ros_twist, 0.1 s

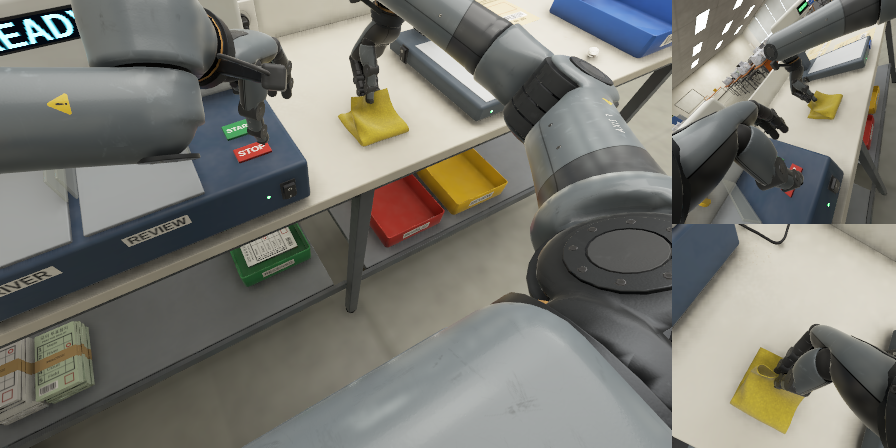R 620 -374 851, -55 23 -80, 83 1 -56, 0, tips 15 36 125, 24 50 125, 6 50 125, -13 48 121. L 486 -132 990, 13 -12 -98, -75 64 -17, 64, tips 17 -7 123, 27 -87 125, 6 -87 125, -13 -40 67. Head -28 56. Camera 113 -34 1273, 49 -26 -83, -47 -88 0

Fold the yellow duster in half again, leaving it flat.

right_twist: {linear: {x: 0.019, y: 0.005, z: -0.035}, angular: {x: -0.10, y: 0.29, z: 0.05}}
right_gripper: {position: 0.000}
right_thumb: {thumb_x: 0.000, thumb_y: 0.000, thumb_z: 0.000}
right_index: {index_x: 0.000, index_y: 0.000, index_z: 0.000}
right_middle: {middle_x: 0.000, middle_y: 0.000, middle_z: 0.000}
right_ring: {ring_x: 0.000, ring_y: 0.000, ring_z: 0.000}
left_twist: {linear: {x: 0.000, y: 0.000, z: 0.000}, angular: {x: 0.00, y: 0.00, z: 0.00}}
left_gripper: {position: 0.064}
left_thumb: {thumb_x: 0.000, thumb_y: 0.000, thumb_z: 0.000}
left_index: {index_x: 0.000, index_y: 0.000, index_z: 0.000}
left_middle: {middle_x: 0.000, middle_y: 0.000, middle_z: 0.000}
left_ring: {ring_x: 0.000, ring_y: 0.000, ring_z: 0.000}
head: {pan: 0.00, tilt: 0.00}
